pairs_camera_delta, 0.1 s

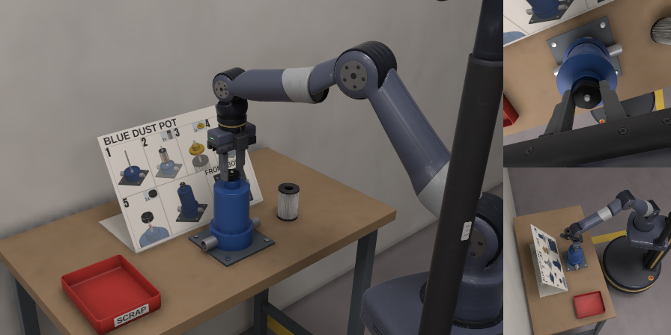R -48 14 1465, -1 90 44, 79 -26 55, 35. Camera 866, 2 -89 -45

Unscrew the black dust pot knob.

position x=+0 y=+0 z=+0 rotation rx=+0.0 ry=+0.0 rz=-0.1 grip=+15
